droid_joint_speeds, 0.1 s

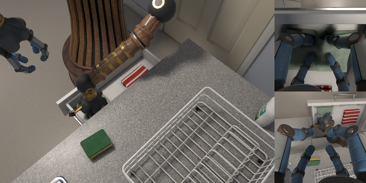R joints -54 103 91 94 86 99 52, 703 -76 470, -6 22 -97, 2 97 22, 50, tips 0 -35 179, 35 0 179, 0 35 179, -35 0 179. L joints 23 75 -117 77 -100 61 -29, 706 84 30, 0 1 -100, 0 -100 -1, 54, tips 0 37 178, 37 0 178, 0 -36 178, -36 0 178. Torso joints 292. Camera 1208 284 1155, -49 0 -87, -2 100 1

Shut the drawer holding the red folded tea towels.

[0.00, 0.00, 0.00, 0.00, 0.00, 0.00, 0.00, 0.74, 0.000, 0.000, 0.000, 0.000, 0.000, 0.000, 0.000, 0.000, 0.000, 0.000, 0.000, 0.000, 0.06, 0.13, 0.05, 0.17, 0.05, 0.09, 0.05, 0.72, 0.000, 0.000, 0.000, 0.000, 0.000, 0.000, 0.000, 0.000, 0.000, 0.000, 0.000, 0.000, 0.001]
